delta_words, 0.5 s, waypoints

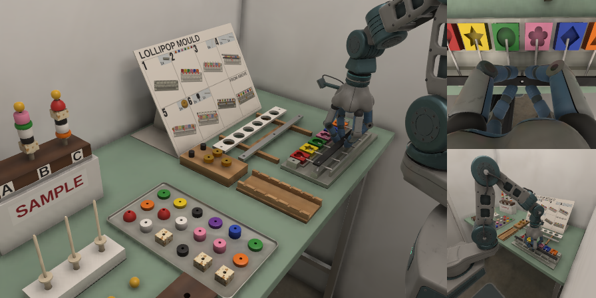R 359 527 948, 0 100 -2, 99 0 10, 25, tips 0 -21 158, 21 0 157, 0 23 157, -24 0 157. Base. Camera 1434, 2 52 85, 100 -4 0

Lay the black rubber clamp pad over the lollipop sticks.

R down 3 away 1 tipaway 0 close 15t500510495i488500495m497485493r516500492 B500500500
